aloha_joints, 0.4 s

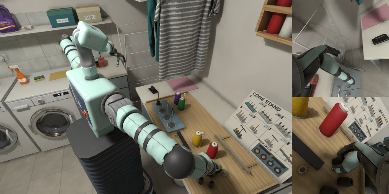R joints -3 96 -47 104 18 -22 102, 311 -548 33, 0 0 -100, 95 -32 0, 36, tips 13 15 104, 20 63 105, 6 63 105. L joints 49 117 -55 127 88 -59 79, 382 441 291, 0 0 -100, -94 -34 0, 81, tips 13 10 103, 18 -89 104, 3 -90 105. Torso joints 362. Base. Camera -172 -702 861, 45 66 -60, 80 -60 -6
[0.853, 2.040, -0.958, 2.218, 1.535, -1.026, 1.384, 1.00, 0.013, 0.010, 0.103, 0.018, -0.089, 0.104, 0.003, -0.090, 0.105, -0.045, 1.682, -0.814, 1.807, 0.317, -0.390, 1.779, 0.44, 0.013, 0.015, 0.104, 0.020, 0.063, 0.105, 0.006, 0.063, 0.105, 0.362, 0.000, 0.000, 0.000]

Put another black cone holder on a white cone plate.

[0.853, 2.040, -0.958, 2.218, 1.535, -1.026, 1.384, 1.00, 0.013, 0.010, 0.103, 0.018, -0.089, 0.104, 0.003, -0.089, 0.105, -0.050, 1.682, -0.810, 1.806, 0.312, -0.391, 1.785, 0.33, 0.013, 0.020, 0.104, 0.020, 0.058, 0.105, 0.006, 0.058, 0.105, 0.362, 0.000, 0.000, 0.000]
